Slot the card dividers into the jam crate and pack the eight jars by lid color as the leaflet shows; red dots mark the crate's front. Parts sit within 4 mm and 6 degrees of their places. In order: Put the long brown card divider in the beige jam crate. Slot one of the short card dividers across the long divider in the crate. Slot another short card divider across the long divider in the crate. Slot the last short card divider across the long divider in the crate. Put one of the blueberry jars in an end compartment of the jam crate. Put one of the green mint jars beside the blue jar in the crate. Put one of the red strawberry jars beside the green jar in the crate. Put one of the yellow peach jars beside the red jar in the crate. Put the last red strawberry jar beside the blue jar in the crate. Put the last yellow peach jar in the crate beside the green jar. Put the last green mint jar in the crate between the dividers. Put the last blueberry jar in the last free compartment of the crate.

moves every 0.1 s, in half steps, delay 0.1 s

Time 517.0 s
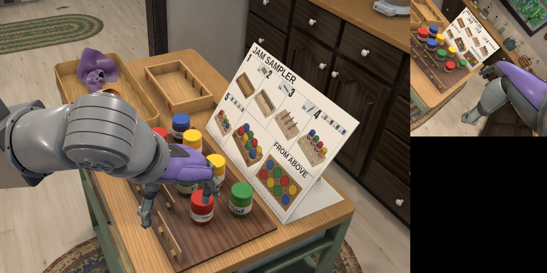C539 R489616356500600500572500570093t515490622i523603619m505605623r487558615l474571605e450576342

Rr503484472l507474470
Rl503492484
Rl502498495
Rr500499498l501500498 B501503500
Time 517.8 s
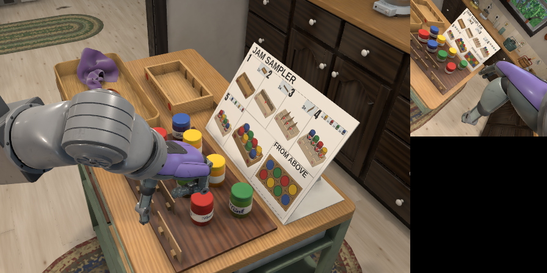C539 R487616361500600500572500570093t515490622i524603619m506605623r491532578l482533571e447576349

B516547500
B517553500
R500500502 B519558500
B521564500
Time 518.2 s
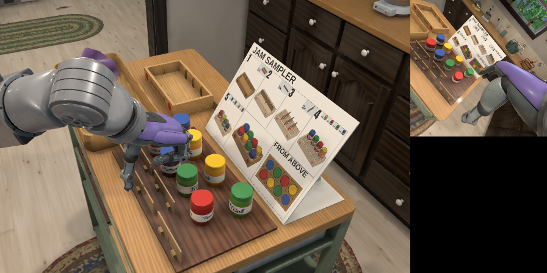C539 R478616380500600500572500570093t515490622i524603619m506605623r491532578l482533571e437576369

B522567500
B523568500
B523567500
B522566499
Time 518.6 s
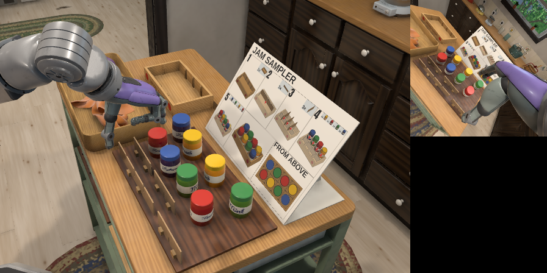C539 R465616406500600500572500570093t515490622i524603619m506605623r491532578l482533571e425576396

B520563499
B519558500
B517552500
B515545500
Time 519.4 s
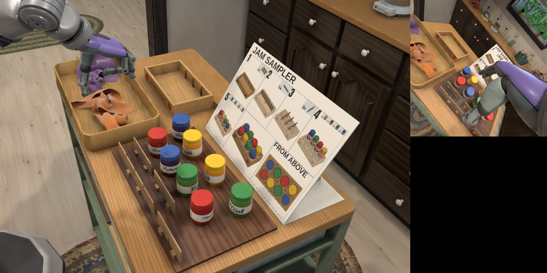C539 R447616444500600500572500569093t515490622i524603619m506605623r491532578l482533571e408576430

hold
hold
hold
hold
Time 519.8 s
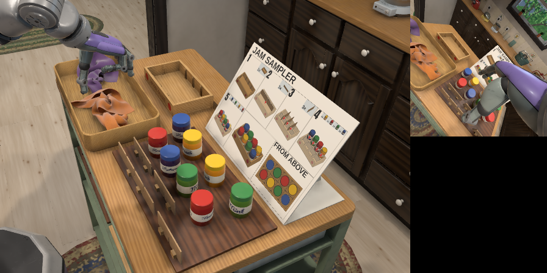C539 R447616445500600500572500569093t515490622i524603619m506605623r491532578l482533571e408576430

R504520498t500502500i500499500m500498500
R510544493500504500500t500505500i500496501m500495500
R515566487500508500500t500508500i500493502m500492500
R517578483500512500500t500510500i500491503m500490500
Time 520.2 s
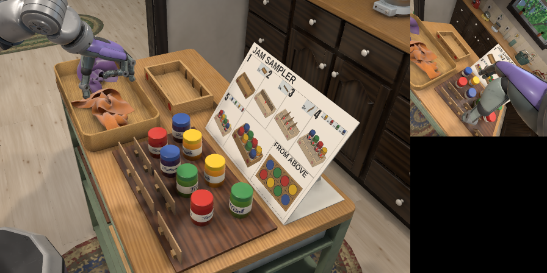C539 R448622444500600500573500568093t515494622i524601620m506602623r491532578l482533571e409583430

R518590479500516500500t500511500i500491503m500489500
R520592476500518498500t500511500i500491502m500489500
R522594476498518498500t500511500i500491501m500489500
R524596476498518500500t500509500i500490500m500489500
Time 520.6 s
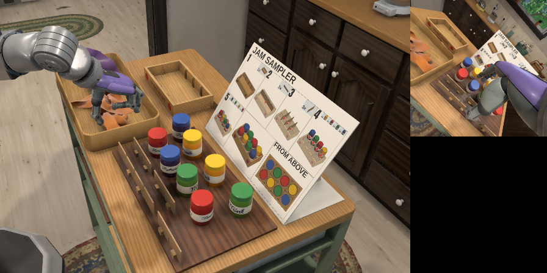C539 R452641439500600501580500560068t515506622i524589623m506588623r491532578l482533571e410599427

R524596478500518500500t500507500i500490500m500489500
R521594480500516498500t500505500i500490500m500489500
R517586485498512498500t500505500i500489500m500489500
R513576489498510498500t500506500i500489500m500489500
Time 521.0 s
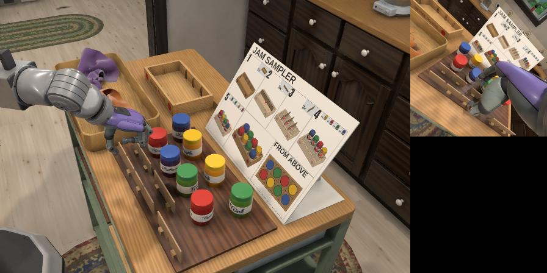C539 R457661434500600501587500550045t515515622i524577623m506575623r491532578l482533571e412616426

R510560493t500507500i500489500m500495500
R504540496t500507500i500495500m500495500
R502520500t500508500i500495500m500496500
Rt500509500
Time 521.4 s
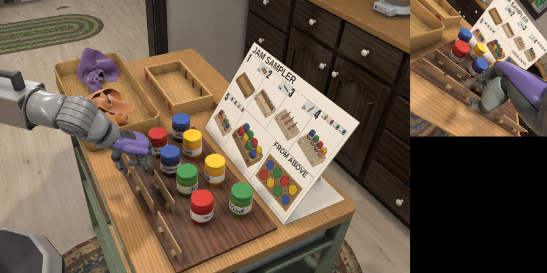C539 R459673433500600500588500547028t515523622i524565623m506566623r491532578l482533571e413624425

Rt500505500
R498498500
Rt500505498i499497499m500497499r500499499l501500499
Rt500503500i499500500m501500500l501500500
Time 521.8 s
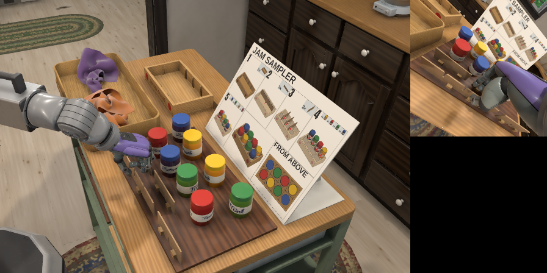C539 R459673433500600500588500547017t515530622i524562623m506563623r491532578l482533571e413624425

Ri500501500
R498498502m500501500l500500501
hold
hold
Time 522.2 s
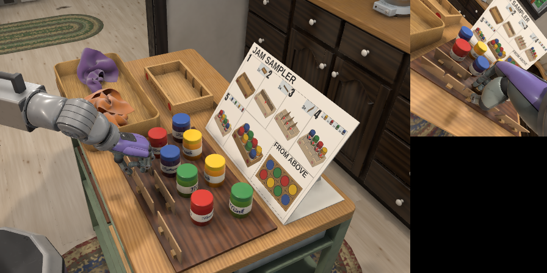C539 R459673433500600500588500547016t515532622i524563623m506563623r492531578l482532570e413624426

hold
R502516504t500504500i500498500m500497500
R504536506t500506499i500496499m500496500
R504542506m500496500
R504534504t500505499m500496500
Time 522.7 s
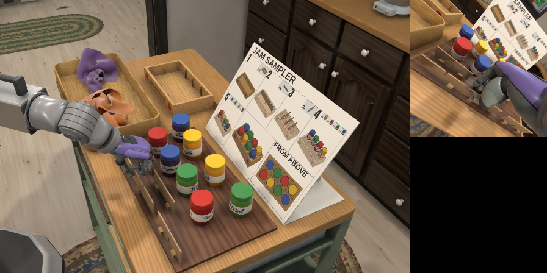C539 R460679434500600500588500547008t515537622i524560622m506559623r492531578l482532570e413629426

R502520502t500503500m500496500
Rt500503500i500501500m500496500
R498500500t499498500m500495500
Ri500501501m500495500
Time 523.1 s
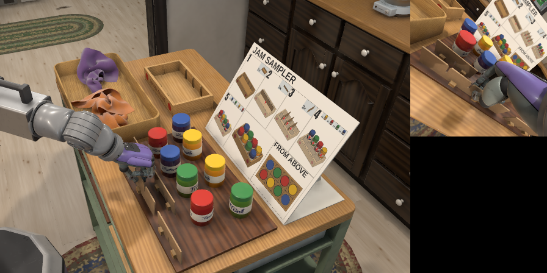C539 R460682434500600500588500547004t515539622i524560622m506555623r492531578l482532570e414631426

Rm500501500
Rt501505498i500504500m500500499l501500500
Rt501512496i500501499m500498498r500499497l501500498
Rt502515495i499497499m499492497r500499496l502499496
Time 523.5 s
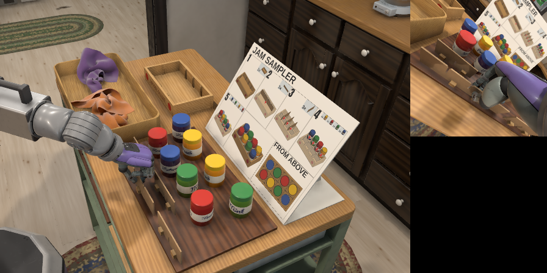C539 R460682434500600500588500547005t515539621i524562623m506554623r492531578l482532570e414631426

Rt501512496r500499496
Rt501510497m499491496r500499496l502499496
Rr500499496l501499496
Rt501510496m500490495r500499496l501499496
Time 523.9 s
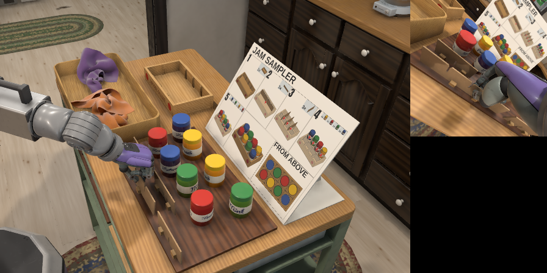C539 R460682434500600500588500547000t515541621i523558622m506555623r492530574l483531565e414631426

Ri500499500r500499496l501500496
Rr500499496l501500496
R500496502r500499496
R500476500r500499496l500500498
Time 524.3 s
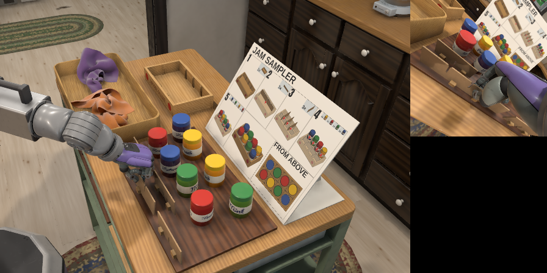C539 R460681434500600500588500547000t515541621i523558622m507554623r492528569l484530559e414631426

R502452500
R500428498r500500497l500501498
R500416502
R503424512t500510496i500497499r500501498
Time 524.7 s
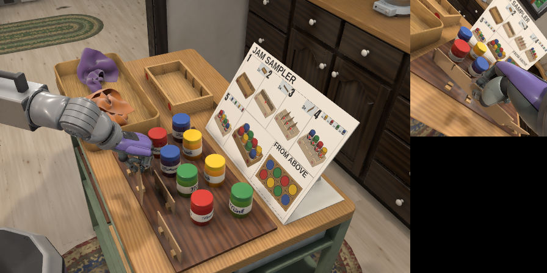C539 R460666434500600500588500547000t516542621i523559622m507553623r492528565l483531557e414620426

R506440528
R511458559r500501498
R513474587498500500500
R517488609
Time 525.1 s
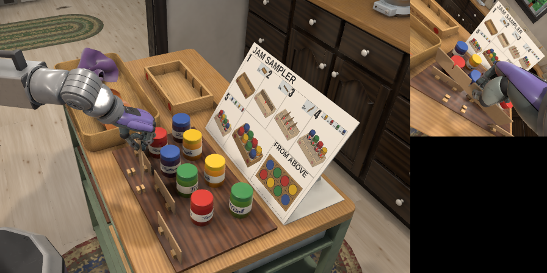C539 R463659447500600499588501547000t516542621i523559622m507553623r492529564l483531556e416612436

R517498615498502498500
R519498617
R521496619
R521492617500500498500
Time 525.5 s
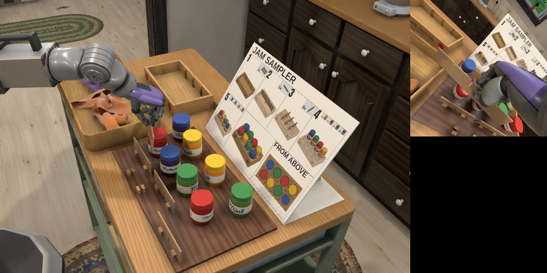C539 R467658469500600498589501546000t516542621i523559622m507553623r492529564l483531556e419611456

R519490617498500498500
R519494617
R521500619500502498500
R525502616500502498500
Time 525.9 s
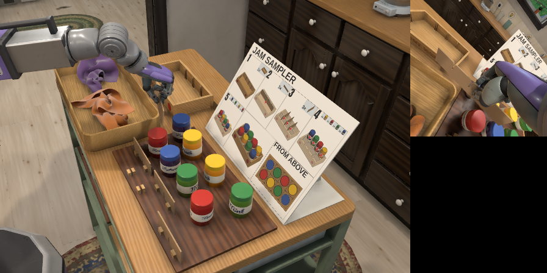C539 R471658493501600496589501545000t516542621i523559622m507553623r492529564l483531556e423611478

R525502614498500498500
R525498614
R519496613500500498500
R515498611500502498500
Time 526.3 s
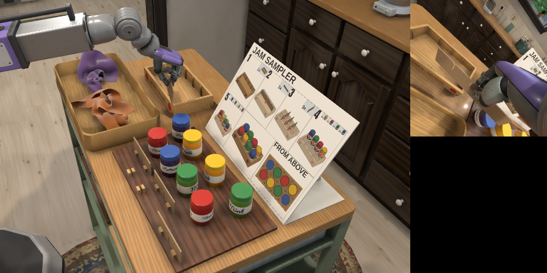C539 R477658520502600495589501545000t516542621i523559622m507553623r492529564l483531556e428610498

R515502613
R519508609500500498500
R518514601
R514522577500500498500
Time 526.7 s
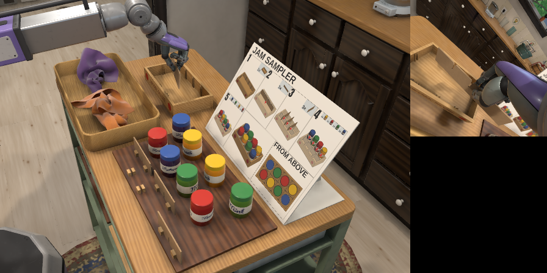C539 R480660540502600494590501544000t516542621i523559622m507553623r492529564l483531556e432612518

R510528549
R504532522
R498532506
R496520500
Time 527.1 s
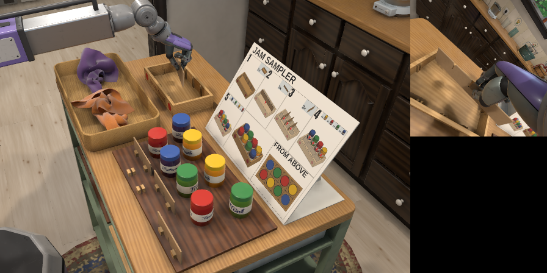C539 R481666547503600494590500544000t516542621i523559622m507553623r492529564l483531556e433618525

hold
hold
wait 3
R500498496
Rt499510496
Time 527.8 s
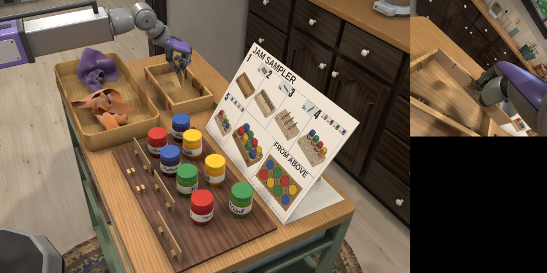C539 R481667546503600494590500544000t516542621i523559622m507553623r492529564l483531556e433618524

hold
hold
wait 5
R496494494508496497500
R491492491517492493500
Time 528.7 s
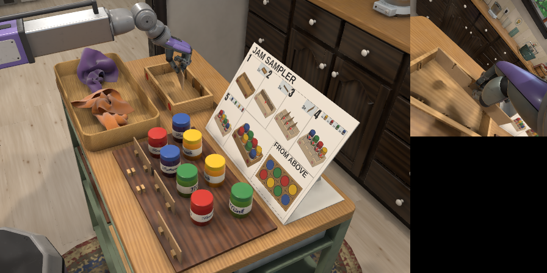C539 R481667546504600496589499545000t516542621i523559622m507553623r492529564l483531556e433619523

R489492489523490490500
R491494489523488490500
R497496492515480493500
R502498496506474498500
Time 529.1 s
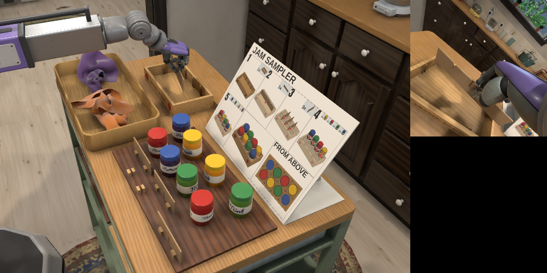C539 R480666545510599510584486553000t516542621i523559622m507553623r492529564l483531556e430621514

R504500500502472500500
R504502500500476500500
R504502498500482500500
R502500498500488500500t498509496
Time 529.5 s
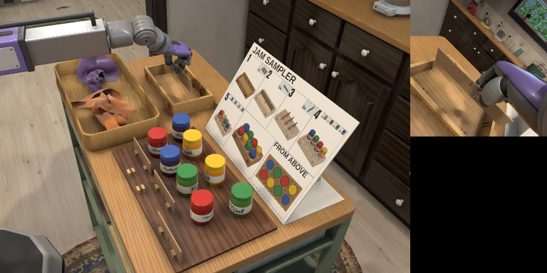C539 R481667545508599512574486566000t516542621i523559622m507553623r492529564l483531556e435622511

hold
hold
hold
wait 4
R498504500500502502500
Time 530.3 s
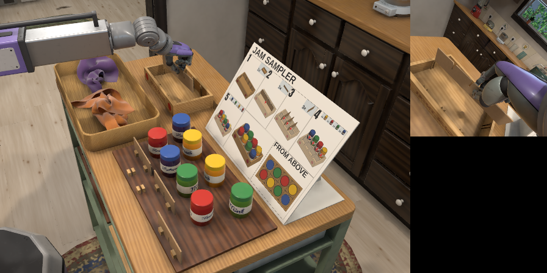C539 R481667545507599512572486568000t516542621i523558622m507553623r492529564l483531556e436622510

R498510502
R498514502
R498512500
R498510500
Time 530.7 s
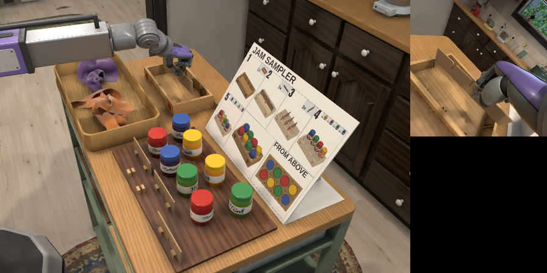C539 R481669545507599512573487567000t516542621i523558622m507553623r492529564l483531556e436624511

R498506500
R498506500
R496504498
hold
